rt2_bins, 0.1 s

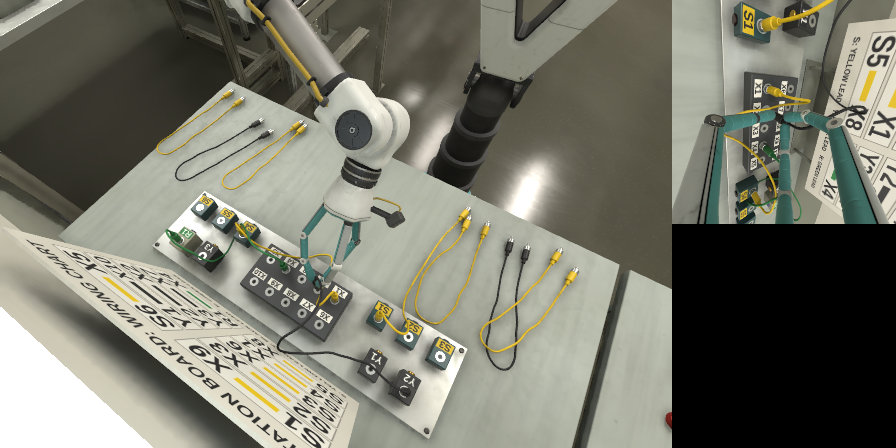R 622 -169 102, 63 -7 -77, 67 -45 59, 13, tips 0 -22 199, 9 2 200, -7 6 200. Base. Camera 772 -46 688, -40 -22 -89, -45 89 -2

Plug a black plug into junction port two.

0 129 128 126 128 128 128 255 128 128 128 128 128 128 128 128 128 128 128 128
